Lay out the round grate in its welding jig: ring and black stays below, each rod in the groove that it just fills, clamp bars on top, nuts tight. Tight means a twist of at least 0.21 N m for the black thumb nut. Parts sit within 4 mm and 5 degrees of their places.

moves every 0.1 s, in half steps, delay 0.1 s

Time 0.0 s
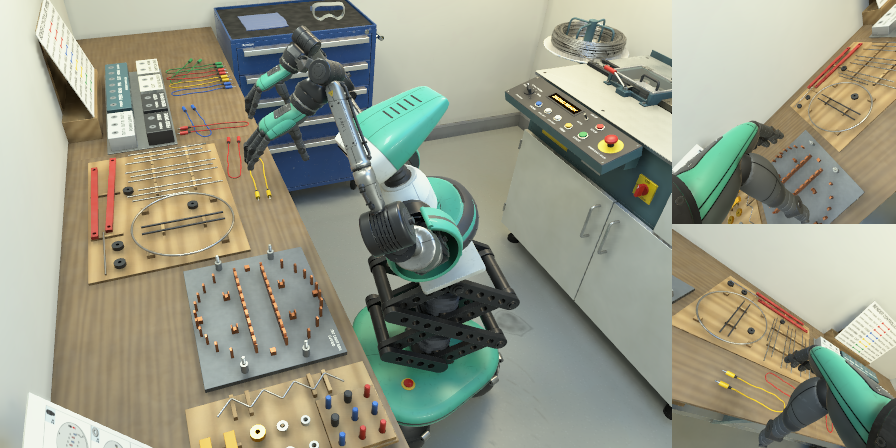C539 R456685599501600500401501485096t515488623i521606624m504606625r487607622l472604602e502692663 L470662502500600500599500516096t515512623i521394624m504394625r487393622l472396602e528677461

hold
R502494500 L502494500
R504484501e489496495 L506484501e506486501
R506470501500500502500e485488494 L508470502500500502500e508472500
R508458500e491472496 L510458502e509460498
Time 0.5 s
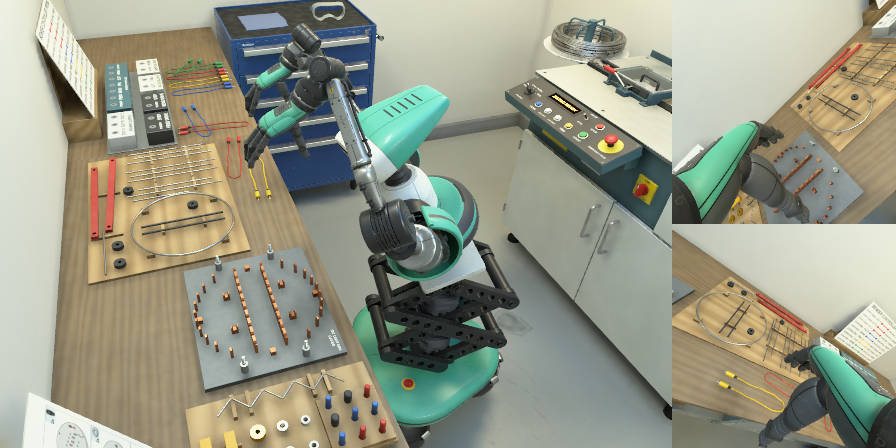C539 R457682599500600500401500485096t515488623i521606624m504606625r487607622l472604602e500691662 L471659502500600500599500516096t515512623i521394624m504394625r487393622l472396602e529673461

R508452500e497462493 L508452502500500502500e506454501
R504444501e496458489 L504444501e502452509
R500448500500500500500e496460489 L500448500e500456508
R498454500e502460492 L498454500e503456505
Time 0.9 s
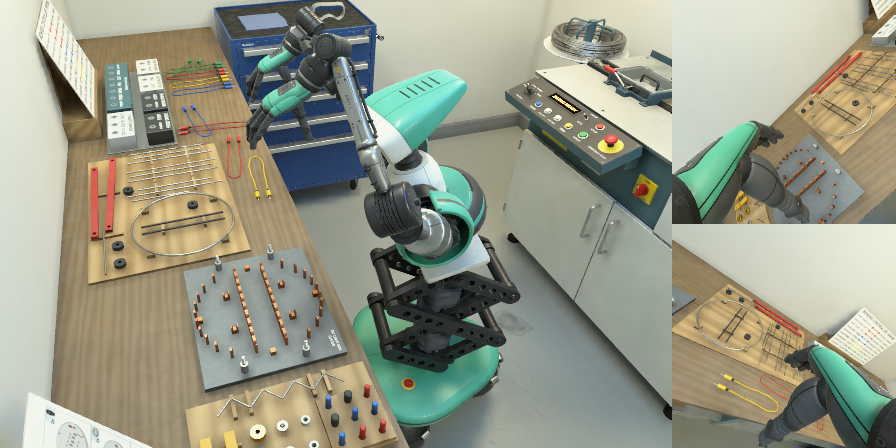C539 R458671599500600500401500485096t515488623i521606624m504606625r487607622l472604602e500684661 L472648503499600500599501516096t515512623i521394624m504394625r487393622l472396602e530666462

R500458500e505460497 L500456500e503458503
R502456500e507460497 L500456500e503458503
R500456500e507458497 L500458500e505458503
R498458500e505460495 L500458500e505460503
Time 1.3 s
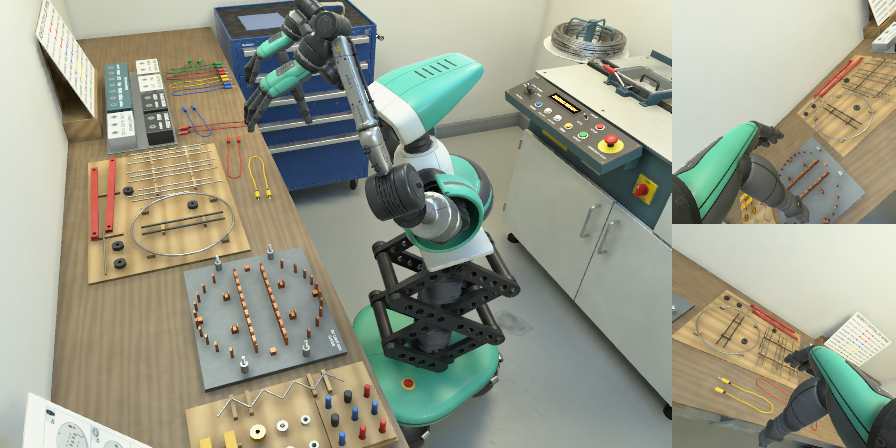C539 R458662599500600500401500485096t515488623i521606624m504606625r487607622l472604602e501675660 L472639503499600500599501516096t515512623i521394624m504394625r487393622l472396602e530656464

R498458500e505462495 L498458500e503460505
R498458500e505460495 L498458500e503460505
R500460500e505462495 L498460500e503460503
R500458500e505462495 L500458500e505460505
